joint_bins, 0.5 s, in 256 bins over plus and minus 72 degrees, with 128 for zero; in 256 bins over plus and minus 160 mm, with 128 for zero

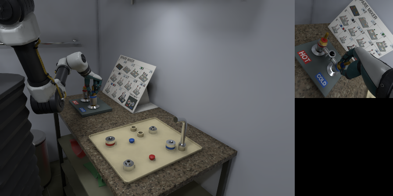R joints 13 6 96 -18 -79 38, 494 -328 115, 1 0 -100, 77 -64 1, 19, tips 11 31 123, 24 64 125, 6 66 125, -10 43 56, -22 42 51. Torso joints 460. Base. Camera -626 -467 512, 92 -14 -36, -13 -99 5

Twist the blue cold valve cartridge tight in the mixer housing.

129 127 127 125 127 132 10 130 128 128 127 127 128 128 128 128 128 128 128 128 128 128 128 128 128 128
